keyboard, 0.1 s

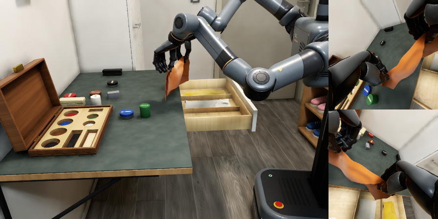R 76 340 1312, 0 100 0, -93 0 36, 0, tips 22 39 123, 24 56 124, 6 54 123, -14 59 121. L -2 339 1165, 1 100 0, 82 -1 -58, 0, tips 23 -40 123, 24 -56 124, 6 -53 123, -14 -60 121. Base. Camera 1296, -2 41 91, 100 4 0

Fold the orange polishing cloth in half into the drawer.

B -23 0 -1.3
